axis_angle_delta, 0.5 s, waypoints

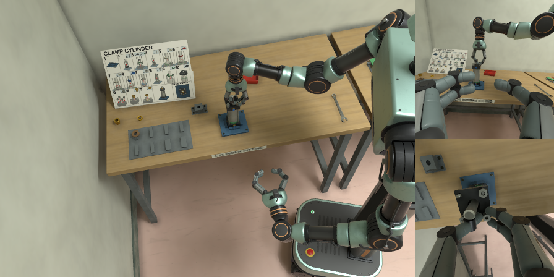R 594 -240 1041, 0 0 -100, -96 -27 0, 5, tips 0 -12 145, 12 9 146, -12 11 147. L 422 94 1080, 37 -92 11, -93 -37 0, 29, tips 0 24 129, 12 -23 131, -12 -23 131. Base. Camera 395 754 2317, 19 -52 -84, -97 -21 -9

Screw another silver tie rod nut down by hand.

right position: 0.0 0.0 0.0; rotation: -0.03 -0.04 1.00 0.1; gripper: 1.3; thumb: 0.0 -0.3 0.0; index: 0.0 0.5 0.0; middle: 0.0 0.3 0.0
left position: 0.0 0.0 0.0; gripper: 2.9; thumb: 0.0 0.0 0.0; index: 0.0 0.1 0.0; middle: 0.0 0.0 0.0
base: 0.0 0.0 0.0
